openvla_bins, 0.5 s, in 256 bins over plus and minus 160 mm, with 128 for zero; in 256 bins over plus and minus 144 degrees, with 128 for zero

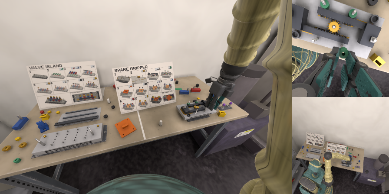R 372 46 550, 1 78 63, 97 -17 20, 16. Base. Camera 503, 0 -78 -62

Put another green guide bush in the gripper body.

128 131 129 128 128 128 0 128 128 128
